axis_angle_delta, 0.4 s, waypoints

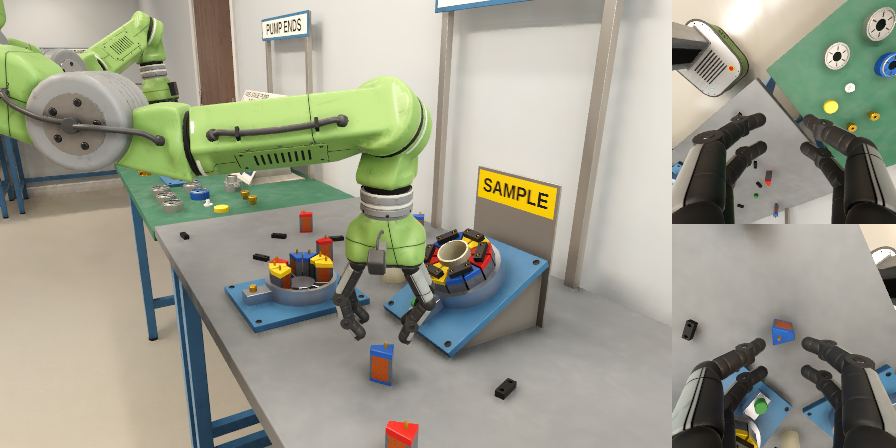R 466 -366 951, 4 6 -100, -77 64 0, 39, tips 18 -28 147, 18 28 147, -18 28 147, -18 -28 146. L 387 458 1080, 11 -9 -99, 64 77 0, 40, tips 18 28 147, 18 -28 147, -18 -28 146, -18 28 147. Base. Camera 143 -831 1263, 46 83 -31, 87 -48 -1

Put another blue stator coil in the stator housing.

right position: -0.1 -0.2 -2.2; rotation: -0.60 -0.62 -0.50 0.1; gripper: 4.0; thumb: 0.0 0.0 0.0; index: 0.0 0.0 0.0; middle: 0.0 0.0 0.0; ring: 0.0 0.1 0.0
left position: 0.0 0.0 0.0; rotation: 0.19 0.98 -0.03 0.1; gripper: 4.0; thumb: 0.0 0.0 0.0; index: 0.0 0.0 0.0; middle: 0.0 0.0 0.0; ring: 0.0 -0.1 0.0
base: 0.0 0.0 0.0
